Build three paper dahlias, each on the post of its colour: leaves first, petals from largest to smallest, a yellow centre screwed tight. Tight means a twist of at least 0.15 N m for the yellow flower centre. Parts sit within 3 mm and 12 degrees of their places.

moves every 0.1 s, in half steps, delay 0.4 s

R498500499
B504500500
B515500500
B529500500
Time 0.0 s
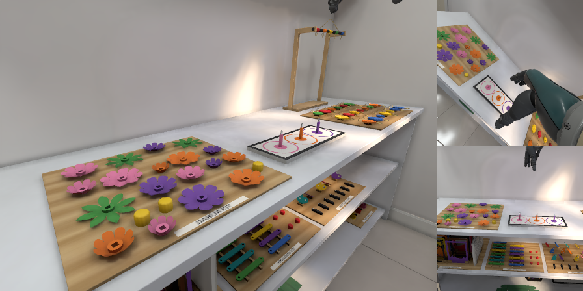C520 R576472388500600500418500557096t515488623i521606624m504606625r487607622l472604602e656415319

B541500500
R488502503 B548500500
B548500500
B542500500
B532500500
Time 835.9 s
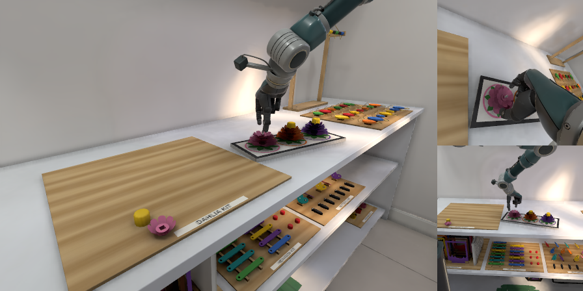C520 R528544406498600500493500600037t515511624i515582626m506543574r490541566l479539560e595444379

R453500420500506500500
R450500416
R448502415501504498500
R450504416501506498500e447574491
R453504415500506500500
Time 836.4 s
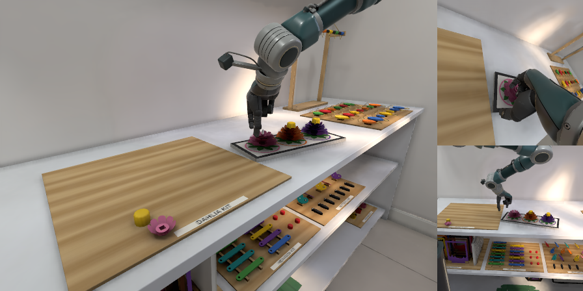C520 R518544391498600500496500600037t515511624i515582626m506543574r490541566l479539560e590457380

R451502414500504500500
R451504414500506500500
R450504416500506500500
R453504420501504498500e432562467
R463504435501504498500
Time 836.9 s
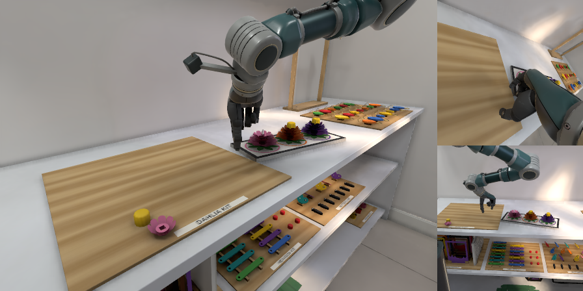C520 R504544369498600500501500600037t515511624i515582626m506543574r490541566l479539560e576477376

R473504453
R480502462
R478502462497502501500e446496508
R473506453e400462536
R464514440500504500500e363450531
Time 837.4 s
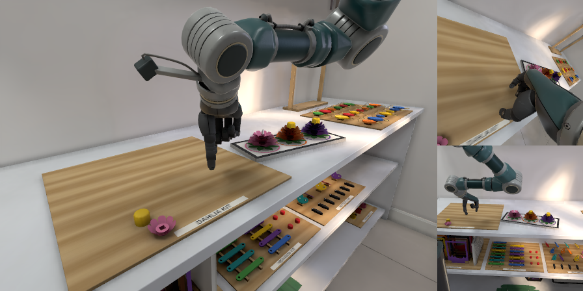C520 R493545350499600501506499600037t515511624i515582626m506543574r490541566l479539560e561491369

R458520433501506498500e363464502
R461522432501506498500e389486479
R469522438e421500466
R474520446498504499500e443506466
R476516456
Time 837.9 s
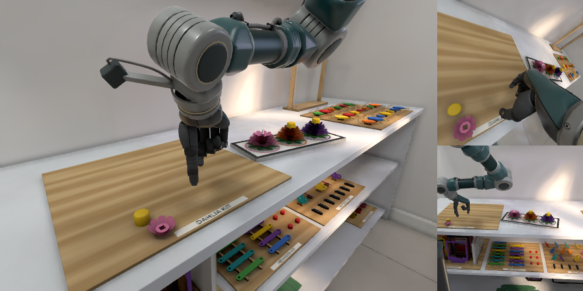C520 R484548337498600501508500600037t515511624i515582626m506543574r490541566l479539560e533487371

R479514464e468510473
R486510474
R490506482500502500500
R494504489
hold
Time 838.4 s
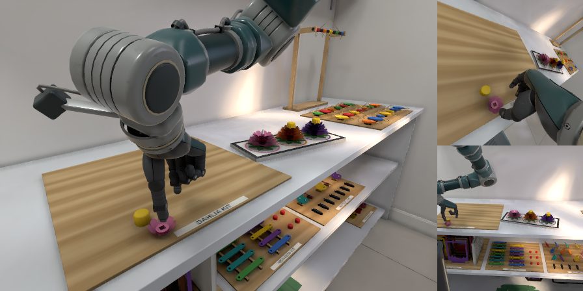C520 R477553324499600500512500599037t515511624i515582626m506543574r490541566l479539560e519488363

hold
hold
R502500496t500505500i500495500
R502504496
R501508498
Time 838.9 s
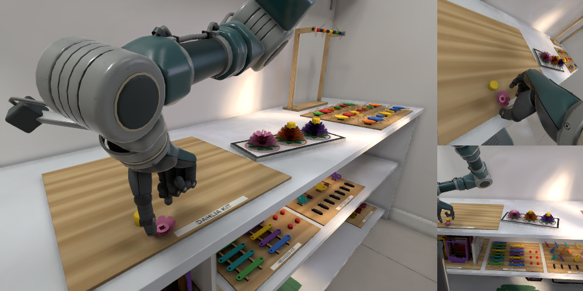C520 R474555320500600500513500599037t515511624i515582626m506543574r490541566l479539560e516490360

R501510498t500506499i501494499
R501510498501498498500t499500500i500499500
R499508497t499500500
R499508497500500500500t500499500
R501510498i500501500
R501510498
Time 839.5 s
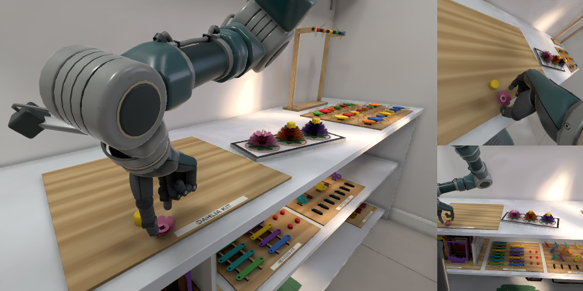C520 R474557320500600500512500599026t515518624i515574625m506543574r490541566l479539560e516491359

R499508497
R499508497
hold
R501502498
R501502498
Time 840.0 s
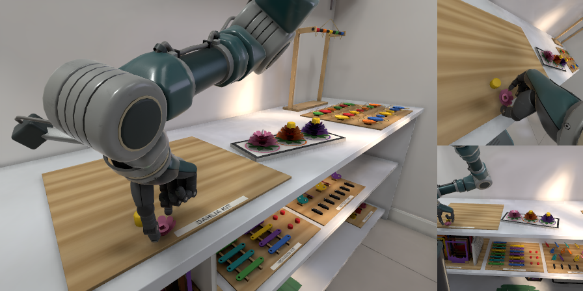C520 R474559320500600500512500599028t515517624i515577625m506543574r490541566l479539560e516491359

hold
hold
hold
Rt500505500i500495500
hold
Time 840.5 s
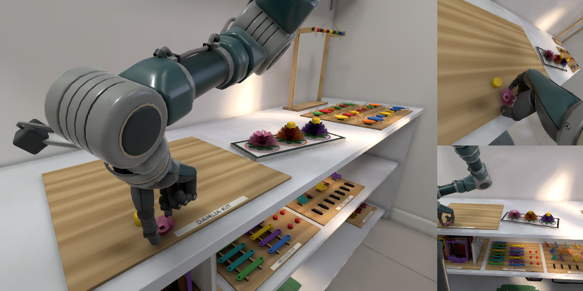C520 R474561320500600500512500599028t515517624i515577625m506543574r490541566l479539560e516492358

Ri500495500
Rt500499500i500499500
Rt500502500i500496499m500500499r500500499l500500499
Rm500500498r500500498l500500498
Rt500504500m500500497r500500497
Rl500501498
Rm500500498
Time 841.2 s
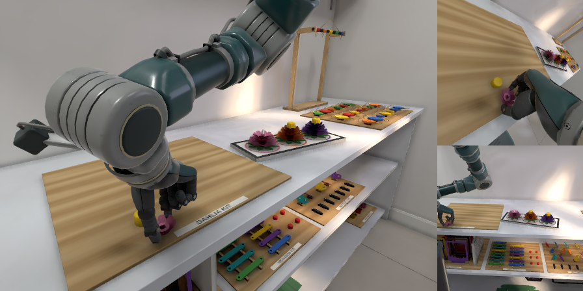C520 R474561320500600500512500599023t515520624i515573626m506543574r490541566l479539560e516492358

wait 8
R500496496e495494502
R500494496
R499492497
R501486498
R503476499
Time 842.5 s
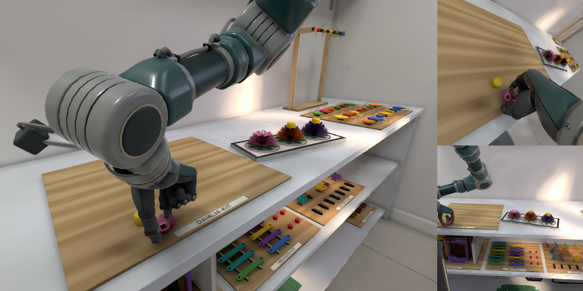C520 R474560320500600500512500599022t515521625i515572625m506543570r490541563l478540557e516491358

R505468504
R507464510500502500500e496476523
R516460523e499460537
R523456537500502500500e511454549
R532458550497504501500
